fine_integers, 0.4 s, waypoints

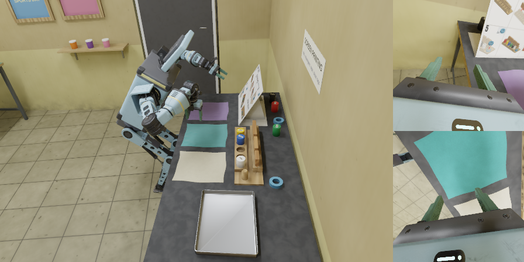R 389 -334 165, 0 1 -100, 99 -16 0, 76. L 523 359 121, 85 -18 -50, -20 -98 0, 76. Base. Camera 710 -1777 1112, -17 80 -58, 98 15 -9
38869,-33416,16533,-23924,-20261,-57,7580,52349,35930,12131,26210,-2697,15106,7581,0,0,0

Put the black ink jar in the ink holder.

38882,-33417,16531,-23923,-20262,-56,7580,52333,35900,12146,26211,-2696,15106,7581,-2361,5721,-92
